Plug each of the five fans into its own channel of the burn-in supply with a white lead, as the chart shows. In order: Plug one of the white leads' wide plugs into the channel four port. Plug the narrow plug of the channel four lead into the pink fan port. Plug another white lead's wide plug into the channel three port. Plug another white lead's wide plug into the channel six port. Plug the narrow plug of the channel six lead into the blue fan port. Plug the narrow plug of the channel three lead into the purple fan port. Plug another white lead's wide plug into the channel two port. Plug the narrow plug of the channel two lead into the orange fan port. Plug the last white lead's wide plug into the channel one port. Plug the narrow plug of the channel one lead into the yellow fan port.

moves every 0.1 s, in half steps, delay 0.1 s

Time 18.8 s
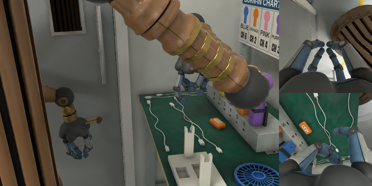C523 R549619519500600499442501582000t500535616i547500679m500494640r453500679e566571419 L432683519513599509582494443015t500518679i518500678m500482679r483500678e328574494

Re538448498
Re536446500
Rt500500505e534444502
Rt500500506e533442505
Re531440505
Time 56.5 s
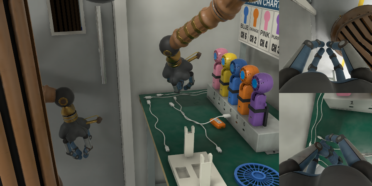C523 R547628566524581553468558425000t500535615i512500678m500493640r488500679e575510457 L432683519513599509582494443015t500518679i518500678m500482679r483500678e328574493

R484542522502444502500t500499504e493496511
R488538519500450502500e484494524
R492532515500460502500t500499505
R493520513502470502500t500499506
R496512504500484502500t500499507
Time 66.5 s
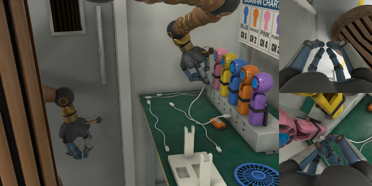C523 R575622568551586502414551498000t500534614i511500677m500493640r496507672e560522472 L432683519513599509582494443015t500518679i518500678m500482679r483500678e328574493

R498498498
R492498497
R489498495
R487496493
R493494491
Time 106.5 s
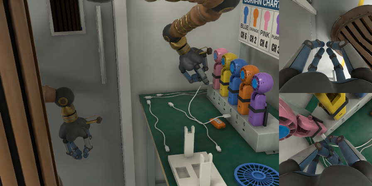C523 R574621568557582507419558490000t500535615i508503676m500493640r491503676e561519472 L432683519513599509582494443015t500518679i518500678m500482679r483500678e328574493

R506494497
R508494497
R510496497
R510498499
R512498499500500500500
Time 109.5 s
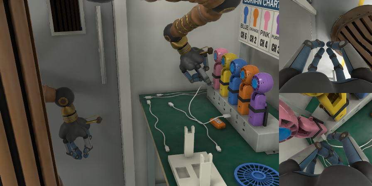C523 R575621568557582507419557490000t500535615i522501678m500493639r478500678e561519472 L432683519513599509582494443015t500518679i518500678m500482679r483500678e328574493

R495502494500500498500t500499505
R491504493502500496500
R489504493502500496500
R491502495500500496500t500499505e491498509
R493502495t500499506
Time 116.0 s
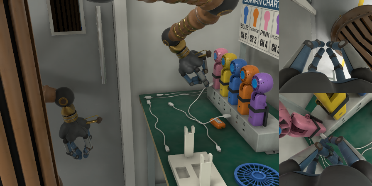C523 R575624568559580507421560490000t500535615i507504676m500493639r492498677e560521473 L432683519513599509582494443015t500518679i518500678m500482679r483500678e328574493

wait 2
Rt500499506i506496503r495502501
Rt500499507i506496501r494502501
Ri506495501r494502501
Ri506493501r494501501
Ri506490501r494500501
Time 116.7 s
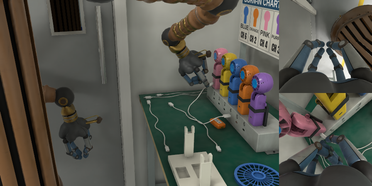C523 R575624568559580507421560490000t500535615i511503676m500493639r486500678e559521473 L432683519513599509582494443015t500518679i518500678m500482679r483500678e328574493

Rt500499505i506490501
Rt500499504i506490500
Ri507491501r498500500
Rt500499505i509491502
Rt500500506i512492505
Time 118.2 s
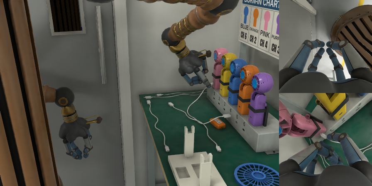C523 R575624568560580507421560490000t500535615i520500679m500493639r480500679e560521473 L432683519513599509582494443015t500518679i518500678m500482679r483500678e328574493

hold
R498502496501500494500
R493508495502500484500
R489514493503500475500t500499505
R489516493503500474500t500499504e465516528
R491516493503500475500
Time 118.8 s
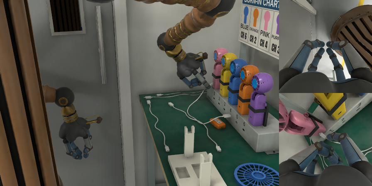C523 R574626567568573508427568491000t500535615i520500679m500493639r480500679e556523476 L432683519513599509582494443015t500518679i518500678m500482679r483500678e328574493

R493510495502500480500t500499505
R495506494501500486500t500499506
R498502496501500494500t500500507
hold
hold
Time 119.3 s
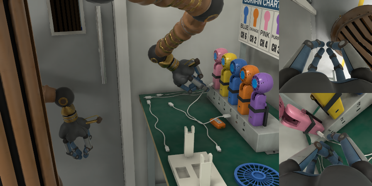C523 R573629567578562510439579492000t500535615i520500679m500492639r480500679e550526480 L432683519513599509582494443015t500518679i518500678m500482679r483500678e328575493

hold
Rt500499505
hold
R502498498
hold
Rt500499506
R500498496t500499507
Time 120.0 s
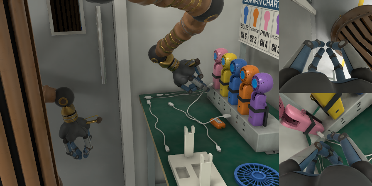C523 R573629567578562510439579492000t500535615i520500679m500493639r480500679e550526480 L432683519513599509582494443015t500518679i518500678m500482679r483500678e328575493

hold
hold
R502496496500494502500
R505496493500486502500t500499505
R507496493500484502500t500499504
R505496493500484504500
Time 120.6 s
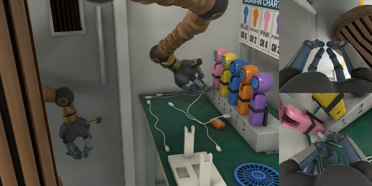C523 R574629566577563515439578488000t500535615i520500679m500493639r480500679e553525478 L432683519513599509582494443015t500518679i518500678m500482679r483500678e328575493

R505496493500486504500t500499505
R505498493498486502500t500500506
R504498496t500500507
hold
hold
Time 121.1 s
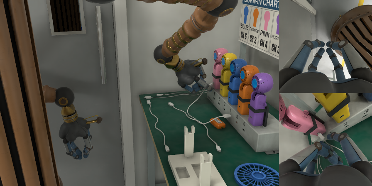C523 R575628566573564522439577480000t500535615i520500679m500493639r480500679e559522474 L432683519513599509582494443015t500518679i518500678m500482679r483500678e328575493

Ri494500499r506500499
Rt500499505
Ri494500499r506500499
Ri494500499r506500499
Ri494500499r506500499
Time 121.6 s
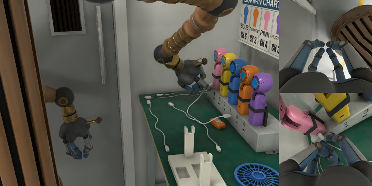C523 R575628566573564522439577480000t500535615i514500678m500493639r486500678e559522474 L432683519513599509582494443015t500518679i518500678m500482679r483500678e328575493

Rt500499506i496500500r506500499
Rt500499507r503500501
Ri498499500r501500501
Ri496499500r501500501
Ri495498499
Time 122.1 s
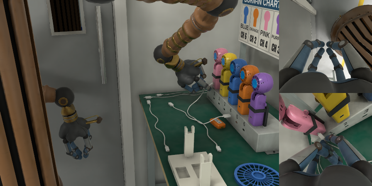C523 R575628566573564522439577480000t500535615i511501680m500493639r490500679e559522474 L432683519513599509582494443015t500518679i518500678m500482679r483500678e328575493

Rt500499505i494498498
Rt500499504i493497496r501500499
R500496498500500502500i497497497r502500498
R500492500501504506500t500499505i500497499r501500498
R498488502499510510500t500499506i503497500r503500497
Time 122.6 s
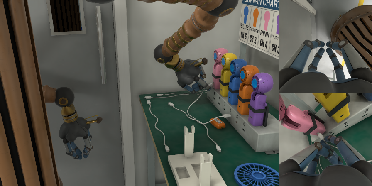C523 R575628566573565522438576481000t500535614i509500679m500493639r489500680e559522473 L432683519513599509582494443015t500518679i518500678m500482679r483500678e328575493

R498486502497512512500r504500497
R496484504495512513500t500500507i502498499r505499497e494490505
R498484504497512512500i500499499r504499499e495490507
R498484504498510514500i497500498r505499499
R502486502498510514500t500499505i494501499r505499499
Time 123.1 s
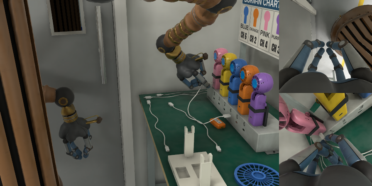C523 R574625567566574512427567486000t500535615i513499679m500493639r492500677e559520474 L432683519513599509582494443015t500518679i518500678m500482679r483500678e328574493

R502486504497510512500r503499500
R502492500499506508500i494501499r499499502
Ri493499497r496498502
Rt500499506i492498497r493497503
hold
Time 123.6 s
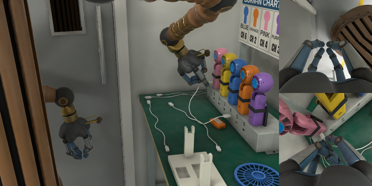C523 R574623568561579508422561489000t500535615i509501679m500493639r492501679e559519474 L432683519513599509582494443015t500518679i518500678m500482679r483500678e328575493

hold
Rt500499507i506500501r503501498
Ri506500502
Rt500499505i506499501
Rt500499504i505499501
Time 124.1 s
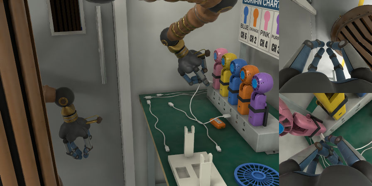C523 R574623568561579508422561489000t500535615i509500679m500493639r489500680e559519474 L432683519513599509582494443015t500518679i518500678m500482679r483500678e328575493

Ri501500500
Rt500499505
R500502498502500496500t500500506i498500500
R500508496501498488500t500500507
R499512494502496484500
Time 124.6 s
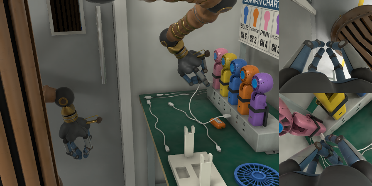C523 R574624568563578508423563490000t500535615i511500679m500492639r490500679e559519474 L432683519513599509582494443015t500518679i518500678m500482679r483500678e328574493

R500512496504494483500
R502510496502494484500
R501508494502494482500t500499505
R503508494504494481500
R501508494504492483500
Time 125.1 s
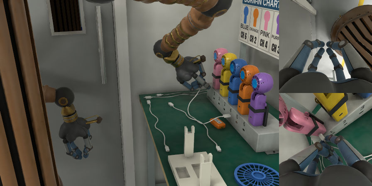C523 R575627567574566513435575487000t500535615i510500679m500493639r490500679e556522476 L432683519513599509582494443015t500518679i518500678m500482679r483500678e328575493

R503508494504492483500
R504510496504492483500t500499506
R504510498504492485500t500499507e492524499
R506508495504492485500e495530494
R506506495503494488500e496524496
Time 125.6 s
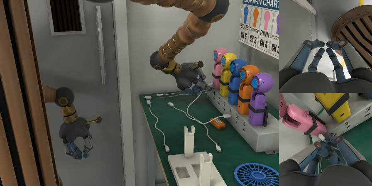C523 R576629567581554522448584486000t500535615i510500679m500493639r490500679e554526477 L432683519513599509582494443015t500518679i518500678m500482679r483500678e328574493

hold
Rt500499505
Rt500499504
hold
Rt500499505
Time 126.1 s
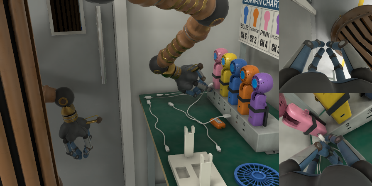C523 R577630567583551523452586485000t500535614i510500679m500493639r490500679e553529476 L432683519513599509582494443015t500518679i518500678m500482679r483500678e328575493

Rt500499506i506500501r494500501
Rt500500507
Ri506500501r494500501
Ri506500501r494500501
Ri506500500r494500500
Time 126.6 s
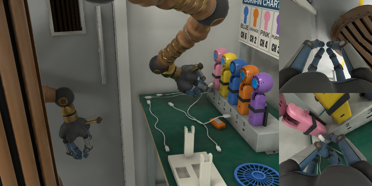C523 R577630567583551523452586485000t500535615i516500680m500493639r485500680e553529476 L432683519513599509582494443015t500518679i518500678m500482679r483500678e328575493

Rt500499505i506500501r494500501
Ri506500500r494500500
Ri503500499r497500499
hold
Rt500499506i500500499r500500499
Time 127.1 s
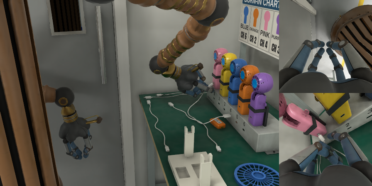C523 R577630567583551523452586485000t500535615i522500680m500493639r478500679e553529476 L432683519513599509582494443015t500518679i518500678m500482679r483500678e328575493

Rt500499507
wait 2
R496496498493506493500
R492494501482512486500t500499505
R488494503478516484500t500499504
R488494501478516486500
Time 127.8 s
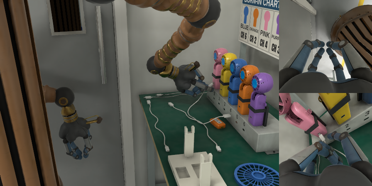C523 R576629567587547514456588481000t500535615i522500679m500493639r478500679e548531480 L432683519513599509582494443015t500518679i518500678m500482679r483500678e328575493

R488494501480514486500t500499505
R490494499480514486500t500499506
R490496499482514486500t500500507
R492496501485510490500
R494496499491506493500
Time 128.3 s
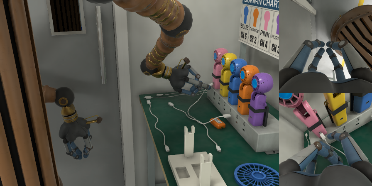C523 R574628567593536495464588470000t500535615i522500679m500492639r478500679e529539489 L432683519513599509582494443015t500518679i518500678m500482679r483500678e328575493

hold
Rt500499505
hold
R500498498502498502500
R500498496510494503500
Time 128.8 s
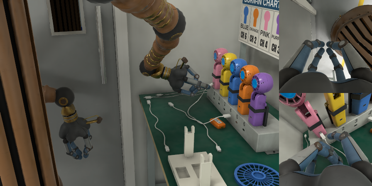C523 R573628567594534492465588468000t500535615i522500679m500493639r478500679e524542490 L432683519513599509582494443015t500518679i518500678m500482679r483500678e328575493

R499496494517490504500t500499506
R501498492521488506500t500499507
R503498494521488508500e552472480
R503498494521488508500
R501496494519488506500e549490471
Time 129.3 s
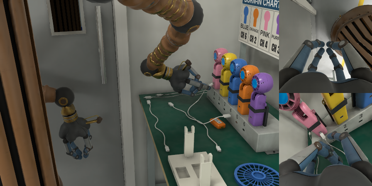C523 R574628567592539508463591480000t500535615i522500679m500493639r478500679e537536486 L432683519513599509582494443015t500518679i518500678m500482679r483500678e328574493

R501498492517490504500t500499505
R501500494515492504500t500499504e533506474
hold
R500498498502498500500t500499505
Rt500499506
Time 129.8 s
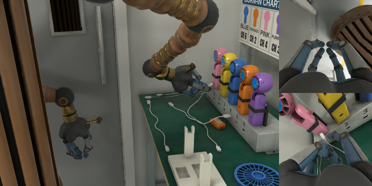C523 R574628567589541519461591488000t500535614i522500679m500493639r478500679e547535479 L432683519513599509582494443015t500518679i518500678m500482679r483500678e328575493

Rt500500507
Ri494500500r506500500
Ri487500493r513500493
Ri487500493r513500493
Rt500499505i487500493r513500493
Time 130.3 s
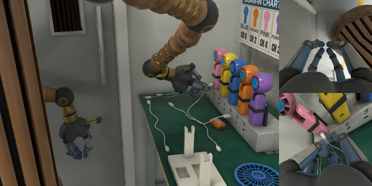C523 R574628567589541519461591488000t500535615i514500676m500493639r486500676e547535480 L432683519513599509582494443015t500518679i518500678m500482679r483500678e328575493

Ri488500493r512500493
Ri489500493r511500493
Ri489500492r511500492
Rt500499506
Rt500499507i489500493r511500493
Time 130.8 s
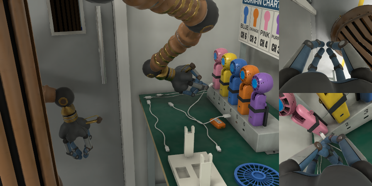C523 R574628567589541519461591488000t500535615i507500672m500493639r493500672e547535480 L432683519513599509582494443015t500518679i518500678m500482679r483500678e328575493

hold
hold
Ri508500505r492500505
Rt500499505
Rt500499504i508500505r492500505
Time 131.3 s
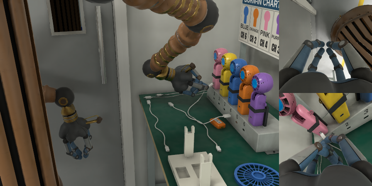C523 R574628567589541519461591488000t500535615i509500674m500493639r491500674e547535480 L432683519513599509582494443015t500518679i518500678m500482679r483500678e328575493

Ri506500504r494500504
Rt500499505
Rt500499506
Rt500500507
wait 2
R502500496
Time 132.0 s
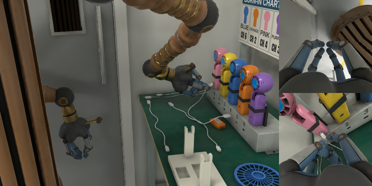C523 R574628567589541519461591488000t500535615i517500679m500493639r483500679e547535480 L432683519513599509582494443015t500518679i518500678m500482679r483500678e328575493

R504504496t500499505
R504504498
R504502498
R502500498
Rt500499506
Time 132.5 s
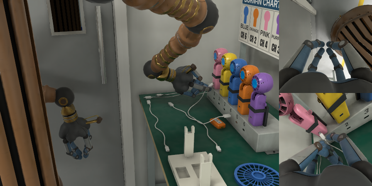C523 R575629567589541519461591488000t500535615i517500679m500493639r483500679e547535479 L432683519513599509582494443015t500518679i518500678m500482679r483500678e328575493

hold
Rt500499507
Ri494500499r506500499
hold
Rt500499505i494500499r506500499
Rt500499504i495500499r505500499
Ri494500499r506500499
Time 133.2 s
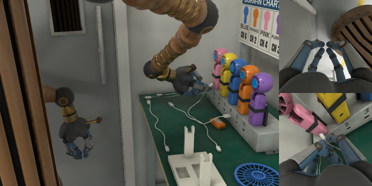C523 R575629567589541519461591488000t500535615i512500678m500493639r488500678e547535479 L432683519513599509582494443015t500518679i518500678m500482679r483500678e328575493

Rt500499505i494500499r506500499
Rt500499506i494500499r506500499
Rt500500507i494499499r506499499
Ri494499498r506498498
Ri494498496r507497496
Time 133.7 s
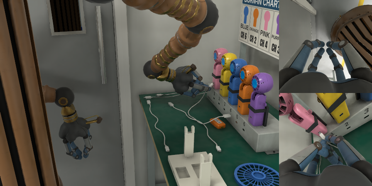C523 R575629567589541519461591488000t500535615i510501680m500492639r490501680e547535479 L432683519513599509582494443015t500518679i518500678m500482679r483500678e328575493

hold
hold
hold
Rt500499504i503500500r497500500
Rt500499505i506500501r494500501
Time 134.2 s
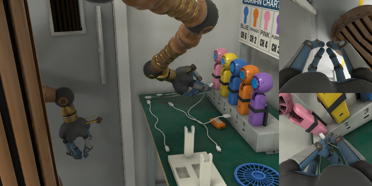C523 R575629567589541519461591488000t500535615i510500679m500493639r490500680e547535479 L432683519513599509582494443015t500518679i518500678m500482679r483500678e328575493

Rt500499506i506500501r494500501
Rt500499507i505500501r494499501
Ri499500500
Rr500499500
Ri498500499r502500499
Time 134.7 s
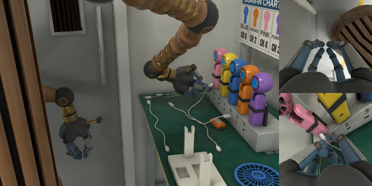C523 R575629567589541519461591488000t500535615i516500680m500493639r484500680e547535479 L432683519513599509582494443015t500518679i518500678m500482679r483500678e328575493

Rt500499505
Rt500499504
hold
Rt500499505
Rt500499506i501500500
Rt500500507
R500500496504496496500
R502502496507494489500
R502504496507494487500
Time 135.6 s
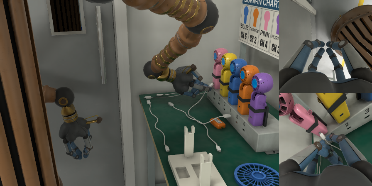C523 R575629567590539521462592488000t500535615i515500679m500493639r485500679e547536479 L432683519513599509582494443015t500518679i518500678m500482679r483500678e328575493

R500502498507494489500t500499505e495524492
R500502498505496493500
hold
hold
Rt500499506
